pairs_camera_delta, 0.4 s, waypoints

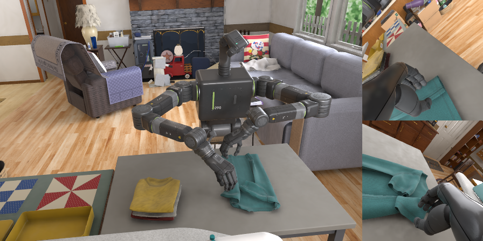R 178 252 1098, 16 92 35, 80 9 -59, 23, tips 15 28 125, 21 66 125, 4 66 125, -13 66 122, -27 68 109. L 233 156 1305, 1 90 43, 100 -1 -1, 28, tips 15 -25 124, 21 -68 125, 4 -69 125, -13 -69 122, -28 -71 109. Base. Camera 1547, -4 -90 -42

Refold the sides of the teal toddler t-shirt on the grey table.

R: position x=-1 y=+3 z=+1 rotation rx=+0.0 ry=-0.1 rz=+0.2 grip=+4 thumb thumb_x=+0 thumb_y=-2 thumb_z=+0 index index_x=+0 index_y=+2 index_z=+0 middle middle_x=+0 middle_y=+2 middle_z=+0 ring ring_x=+0 ring_y=+3 ring_z=+0 little little_x=+0 little_y=+2 little_z=+0 | L: position x=+0 y=+2 z=+1 rotation rx=-0.1 ry=+0.0 rz=+0.0 grip=-1 thumb thumb_x=+0 thumb_y=+0 thumb_z=+0 index index_x=+0 index_y=-1 index_z=+0 middle middle_x=+0 middle_y=+0 middle_z=+0 ring ring_x=+0 ring_y=+0 ring_z=+0 little little_x=+0 little_y=+0 little_z=+0 | base forward=+0 left=+0 turn_left=+0.0
